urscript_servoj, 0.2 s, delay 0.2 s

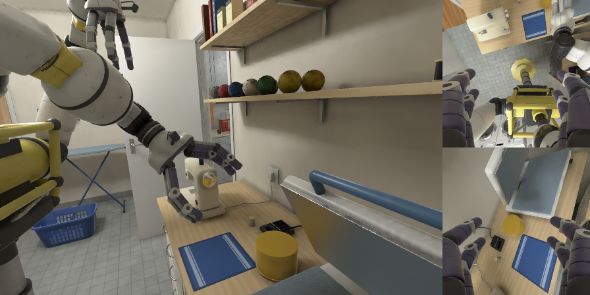R joints 136 14 -122 111 -100 76 64, 760 -134 325, 69 -27 -67, -69 -55 -48, 172, tips 29 -99 235, 29 99 235, -29 99 235, -29 -99 235. L joints 164 19 -116 73 -25 115 -38, 434 173 763, 0 0 -100, 0 -100 0, 202, tips 29 117 235, 29 -117 234, -29 -117 234, -29 117 234. Torso joints 582. Camera 713 -764 592, 12 97 -21, 99 -13 -6
servoj([2.3659, 0.2464, -2.1206, 1.9382, -1.7376, 1.3344, 1.1244]) # right
rq_move(37) # right
set_thumb([0.029, -0.099, 0.235]) # right
set_index([0.029, 0.099, 0.235]) # right
set_middle([-0.029, 0.099, 0.235]) # right
set_ring([-0.029, -0.099, 0.235]) # right
servoj([2.8674, 0.3294, -2.0229, 1.2682, -0.4354, 2.0112, -0.6591]) # left
rq_move(0) # left
set_thumb([0.029, 0.117, 0.235]) # left
set_index([0.029, -0.117, 0.234]) # left
set_middle([-0.029, -0.117, 0.234]) # left
set_ring([-0.029, 0.117, 0.234]) # left
set_torso([0.582])

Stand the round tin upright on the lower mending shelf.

servoj([2.2488, 0.1242, -2.2735, 1.9307, -2.0856, 1.3002, 1.0145]) # right
set_thumb([0.029, -0.099, 0.234]) # right
servoj([2.8659, 0.3279, -2.0227, 1.2653, -0.4340, 2.0113, -0.6588]) # left
